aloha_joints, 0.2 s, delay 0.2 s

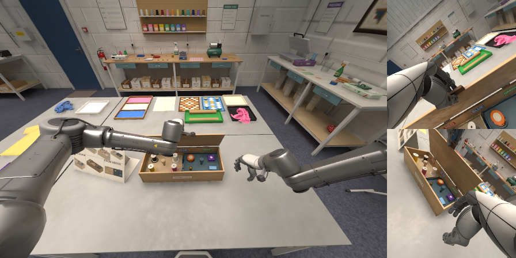R joints 80 76 -129 131 1 -34 97, 476 -251 249, -7 -3 -100, 87 48 -7, 51, tips 13 17 134, 25 85 135, 6 85 135, -11 43 71. L joints 70 43 -90 110 16 -76 103, 689 74 324, 27 0 -96, -96 -3 -27, 11, tips 16 -37 134, 26 -64 135, 7 -64 136, -11 -43 72. Torso joints 937. Base. Head 0 41. Camera 141 -1 843, 75 0 -66, 0 -100 0
[1.214, 0.752, -1.570, 1.925, 0.283, -1.318, 1.805, 0.11, 0.016, -0.037, 0.134, 0.026, -0.064, 0.135, 0.007, -0.064, 0.136, -0.011, -0.043, 0.072, 1.405, 1.322, -2.256, 2.286, 0.013, -0.593, 1.694, 0.49, 0.013, 0.017, 0.134, 0.025, 0.085, 0.135, 0.006, 0.085, 0.135, -0.011, 0.043, 0.071, 0.937, 0.000, 0.000, 0.000, 0.000, 0.719]

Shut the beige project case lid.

[1.186, 0.751, -1.583, 1.952, 0.203, -1.351, 1.836, 0.10, 0.016, -0.037, 0.134, 0.025, -0.064, 0.135, 0.006, -0.065, 0.136, -0.011, -0.043, 0.072, 1.405, 1.322, -2.257, 2.287, 0.013, -0.594, 1.694, 0.49, 0.013, 0.018, 0.134, 0.025, 0.085, 0.135, 0.006, 0.085, 0.135, -0.011, 0.043, 0.071, 0.937, 0.000, 0.000, 0.000, 0.001, 0.719]
